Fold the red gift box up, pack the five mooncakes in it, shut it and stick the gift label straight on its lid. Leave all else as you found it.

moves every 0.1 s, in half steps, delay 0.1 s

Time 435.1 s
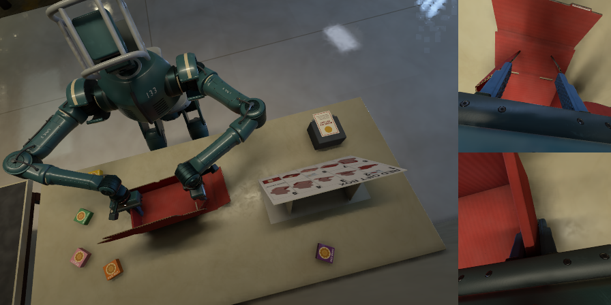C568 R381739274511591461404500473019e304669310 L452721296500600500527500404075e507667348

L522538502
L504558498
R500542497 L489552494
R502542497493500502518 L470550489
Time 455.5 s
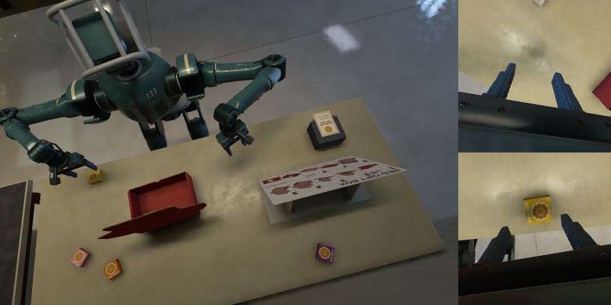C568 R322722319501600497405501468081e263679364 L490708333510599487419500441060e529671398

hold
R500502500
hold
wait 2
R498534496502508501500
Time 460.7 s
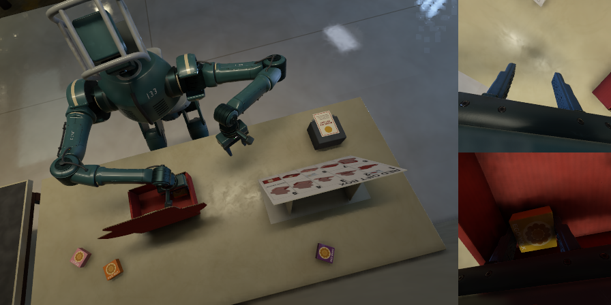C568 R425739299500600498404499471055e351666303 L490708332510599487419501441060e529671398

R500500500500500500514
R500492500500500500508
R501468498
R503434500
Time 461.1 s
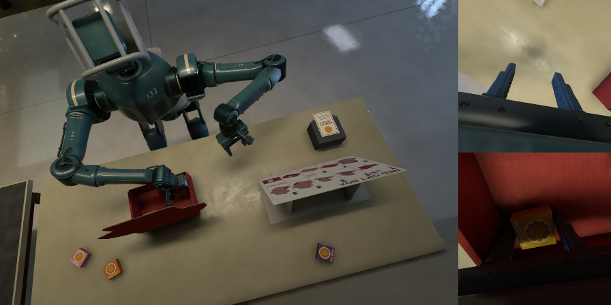C568 R425736299500600499405500470063e351665303 L490708332510599487419501441060e529671398

R498402499
R489382494500502500500e484438513
R460398476498508499500
R418440452497514500500
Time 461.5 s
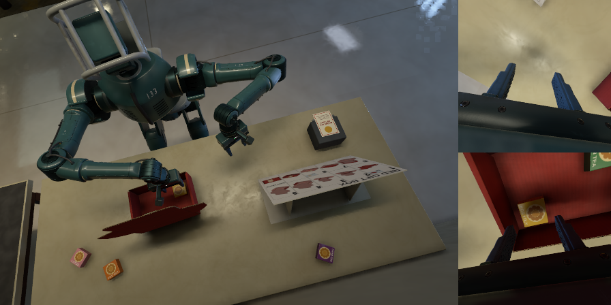C568 R421713296501600497404500473063e346654305 L490708333510599487419500441060e529671398

R389482440496520502518
R385500439494522501500
R385504439494520501500e403506512
R383502438496520499500e411504519
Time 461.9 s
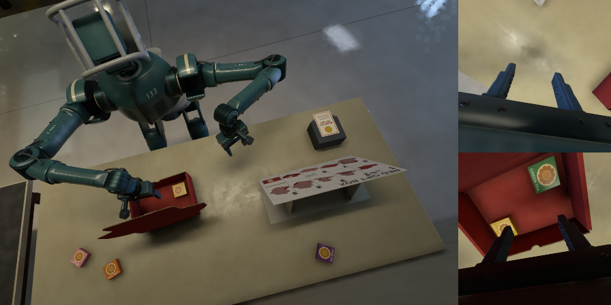C568 R399711285500600494401499486076e329653306 L490708332510599487419500441060e529671398

R385500436496522499500e419506522
R385500436494522501500e424510524
R385500436496520502500e434512525
R382500437496520502500e436512529
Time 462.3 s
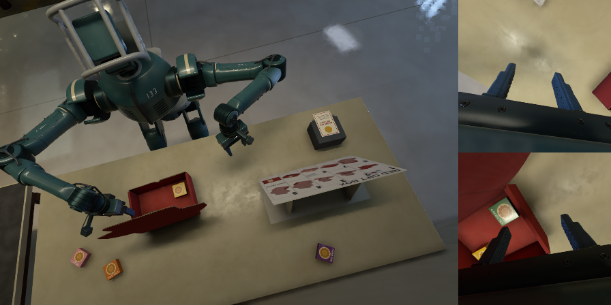C568 R374711270499600491400500502081e310655311 L490708332510599487419500441060e529671398

R381502434494522501500e446514526
R384500431494522501500e461512520
R395502424496520502500
R404504416493520502500
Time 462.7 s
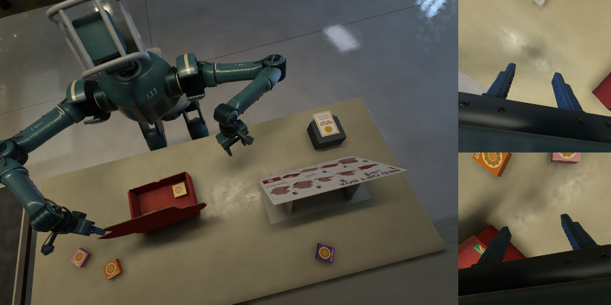C568 R348711255498599488402500518081e298658316 L490708332510599487419501441060e529671398

R409512409493522502500
R413520407495520503500
R435536428496514502500
R469558462497508500500
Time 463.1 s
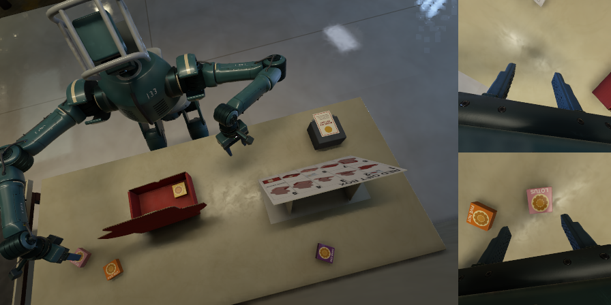C568 R328715235494599485406500533081e301662313 L490708332510599487419501441060e529671398

R493552489
R501526498
hold
hold
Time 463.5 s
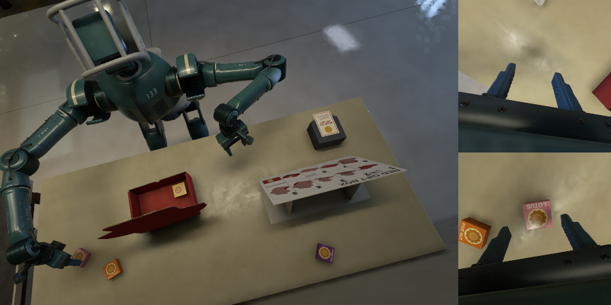C568 R326723233494599484406500535081e302666311 L490708332510599487419501441060e529671398

hold
hold
hold
R503500500
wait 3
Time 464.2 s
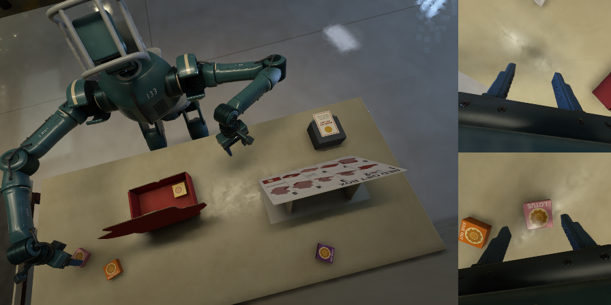C568 R326723233494599484406500535081e302666311 L490708332510599487419501441060e529671398

R497538498499508502500
R494574495499516502500
R494582495500512500500
R493566499500504500471
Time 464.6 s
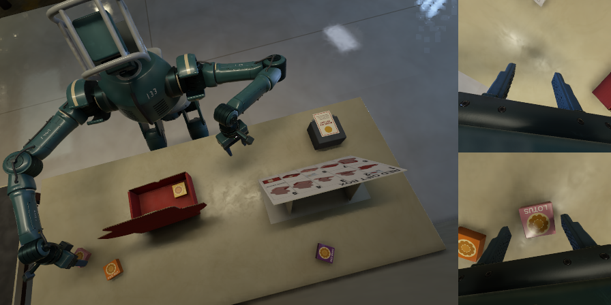C568 R325736232492599485409499542081e303672310 L490708332510599487419501441060e529671398

R496538502
R499512502
hold
hold
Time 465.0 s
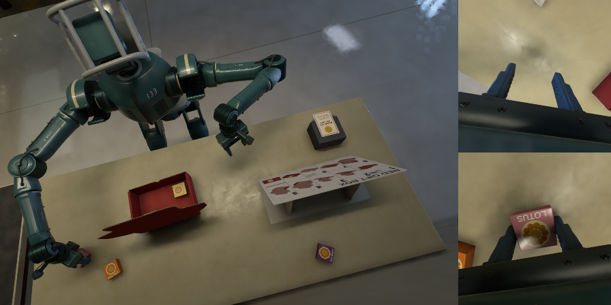C568 R325741232492598485409499542056e303674310 L490708332510599487419501441060e529671398

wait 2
R500500500500500500496
R500492500
R498460499e499474504
R500422500
R511390509500498500500
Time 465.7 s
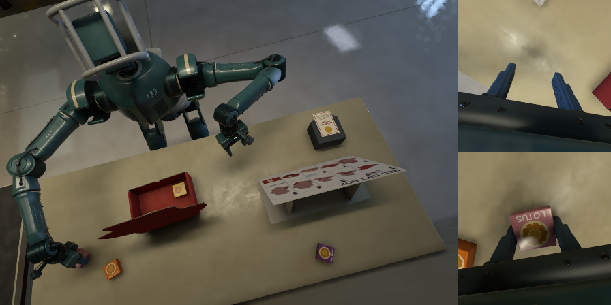C568 R324735232492598484409499542055e303669311 L490708332510599487419501441060e529671398

R528386522500492500500
R559416547500482500500
R586458571501474498500
R597484577503470500500
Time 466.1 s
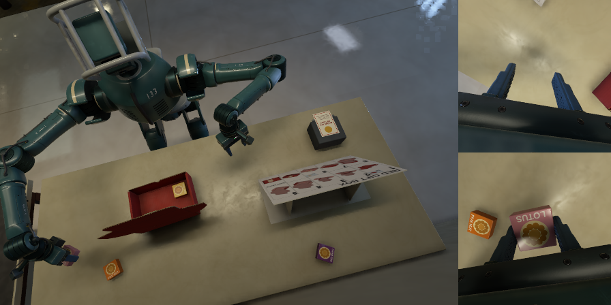C568 R331715238493598483407500536055e300662314 L490708332510599487419501441060e529671398

R600498577502468501500
R602506581500468500500e504486501
R602512587501468498500
R602510587501468498500
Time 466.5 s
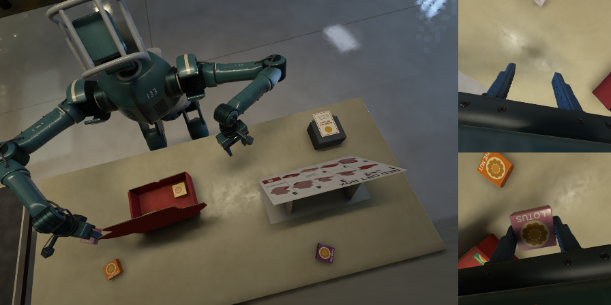C568 R353713255497598482401499513055e299659315 L490708332510599487419501441060e529671398

R601506582501468498500 L500500500
R601506582503468500500
R599504581503470500500e549482480
R593502579501470498500
